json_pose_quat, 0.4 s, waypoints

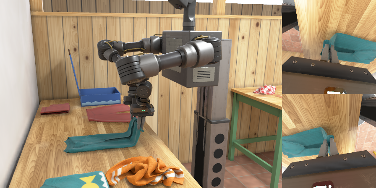R 331 -83 104, 6 17 -98, -100 2 -6, 9. L 334 71 103, 6 -17 -98, 100 -1 6, 5. Base. Camera 675 1298 590, -26 -93 -24, -96 27 0
{"right": {"position": [0.331, -0.083, 0.104], "rotation": [0.083, -0.698, 0.710, 0.038], "gripper": 0.009}, "left": {"position": [0.334, 0.071, 0.103], "rotation": [0.083, 0.709, 0.699, -0.039], "gripper": 0.005}, "base": [0.000, 0.000, 0.000]}

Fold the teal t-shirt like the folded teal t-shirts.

{"right": {"position": [0.371, -0.083, 0.145], "rotation": [0.062, -0.699, 0.710, 0.059], "gripper": 0.008}, "left": {"position": [0.374, 0.071, 0.144], "rotation": [0.091, 0.707, 0.700, -0.030], "gripper": 0.003}}
